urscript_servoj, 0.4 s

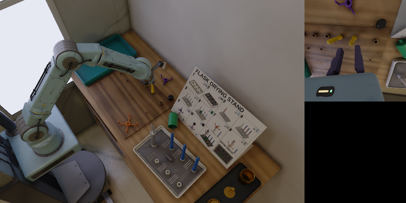R joints 4 39 -13 93 24 40 116, 667 -102 138, 36 10 -93, 25 -97 -1, 30. Torso joints 513. Base. Camera 246 -743 1145, 29 45 -84, 80 -60 -5
servoj([0.0718, 0.6776, -0.2266, 1.6169, 0.4120, 0.6936, 2.0332])
rq_move(150)
set_torso([0.513])
set_base([0.000, 0.000, 0.0000])

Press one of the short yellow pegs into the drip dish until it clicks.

servoj([0.0777, 0.7236, -0.2098, 1.6078, 0.4469, 0.6505, 2.0257])
